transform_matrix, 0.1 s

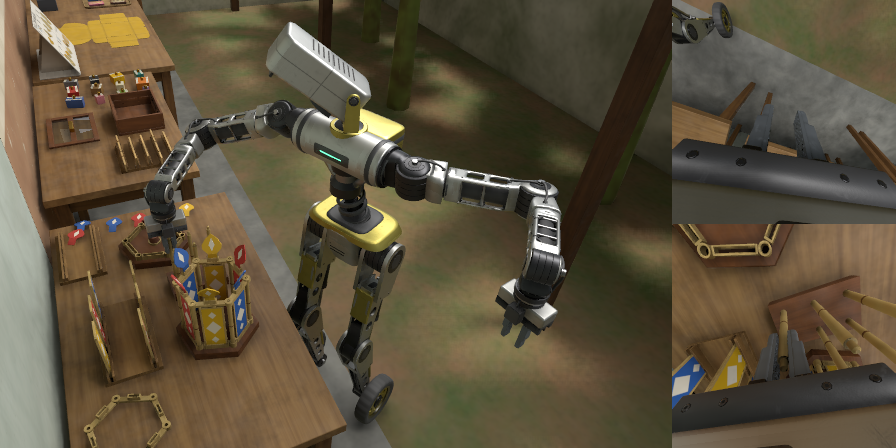R 422 -350 149, 0 0 -100, -89 45 0, 11. L 219 612 342, 0 0 -100, 26 97 0, 27. Base. Camera 1058 740 1233, -62 -46 -63, -63 77 5
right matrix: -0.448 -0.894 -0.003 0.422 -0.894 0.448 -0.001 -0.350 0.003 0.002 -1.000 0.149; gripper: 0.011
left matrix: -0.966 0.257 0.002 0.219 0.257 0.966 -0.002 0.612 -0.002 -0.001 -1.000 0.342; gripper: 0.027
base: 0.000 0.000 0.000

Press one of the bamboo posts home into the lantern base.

right matrix: -0.448 -0.894 -0.002 0.422 -0.894 0.448 -0.001 -0.350 0.002 0.002 -1.000 0.158; gripper: 0.000
